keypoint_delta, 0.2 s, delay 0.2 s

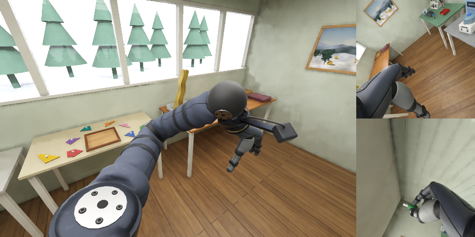R 597 -247 -62, 65 -39 65, 71 0 -71, 0, tips 15 37 124, 16 60 125, 6 45 66, -10 42 59, -22 41 53. L 187 293 306, 0 100 0, -82 0 -57, 96, tips 15 12 123, 21 -106 124, 4 -106 125, -13 -107 122, -28 -104 102. Base. Head 55 28. Camera 883, 0 47 88, 100 0 0

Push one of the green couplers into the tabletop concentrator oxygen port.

R502501502503499496497499502t500504499i500496499m500500500r500500500l500500500 L501501501501499500501499500 B610500500
